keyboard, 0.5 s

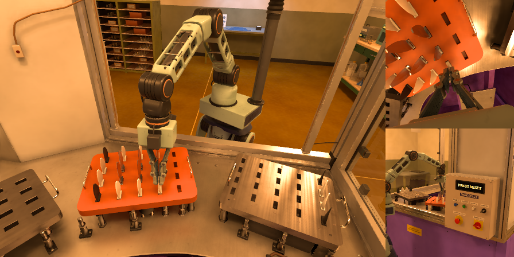R -87 481 467, -1 99 -13, 99 0 -11, 4. Base. Camera 637, 2 54 84, 100 -3 0

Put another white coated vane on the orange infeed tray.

> f4 z26
